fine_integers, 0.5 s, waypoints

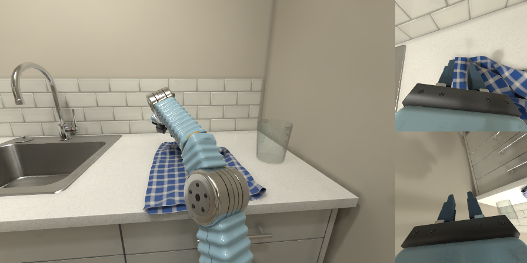R 306 139 990, 37 53 -76, -82 58 0, 30. L -83 796 996, 0 76 -65, 90 -29 -34, 34. Camera -21 95 1204, 9 95 -29, 100 -9 0
30594,13932,99022,-11459,22061,4180,3017,-8318,79596,99562,-19933,-12367,-5720,3419

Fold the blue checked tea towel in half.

30606,13915,99020,-11457,22065,4182,3017,-10883,80267,99933,-16056,-16897,-8177,3419
